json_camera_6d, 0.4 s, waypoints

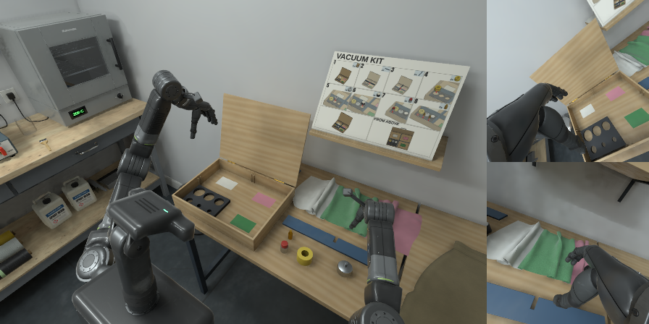R 418 206 979, -15 62 77, 67 -51 54, 73, tips 15 3 125, 24 90 125, 6 92 125, -10 40 66, -21 39 59. L -143 -122 972, 6 80 60, -58 51 -63, 96, tips 15 12 123, 21 -106 124, 4 -106 125, -13 -107 122, -28 -104 102. Base. Camera 903, -6 -80 -60
{"right": {"position": [0.418, 0.206, 0.979], "rotation": [-0.725, -0.600, 0.338, 0.672, -0.511, 0.535], "gripper": 0.073, "thumb": [0.015, 0.003, 0.125], "index": [0.024, 0.090, 0.125], "middle": [0.006, 0.092, 0.125], "ring": [-0.010, 0.040, 0.066], "little": [-0.021, 0.039, 0.059]}, "left": {"position": [-0.143, -0.122, 0.972], "rotation": [0.810, 0.316, -0.493, -0.583, 0.515, -0.628], "gripper": 0.096, "thumb": [0.015, 0.012, 0.123], "index": [0.021, -0.106, 0.124], "middle": [0.004, -0.106, 0.125], "ring": [-0.013, -0.107, 0.122], "little": [-0.028, -0.104, 0.102]}, "base": [0.000, 0.000, 0.000]}

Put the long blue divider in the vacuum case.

{"right": {"position": [0.370, 0.254, 0.973], "rotation": [-0.810, -0.318, 0.493, 0.584, -0.520, 0.624], "gripper": 0.073, "thumb": [0.015, 0.003, 0.124], "index": [0.024, 0.091, 0.125], "middle": [0.006, 0.091, 0.125], "ring": [-0.010, 0.040, 0.066], "little": [-0.021, 0.039, 0.059]}, "left": {"position": [-0.143, -0.122, 0.972], "rotation": [0.810, 0.317, -0.493, -0.583, 0.515, -0.628], "gripper": 0.096, "thumb": [0.015, 0.012, 0.123], "index": [0.021, -0.106, 0.124], "middle": [0.004, -0.106, 0.125], "ring": [-0.013, -0.107, 0.122], "little": [-0.028, -0.104, 0.102]}, "base": [0.000, 0.000, 0.000]}
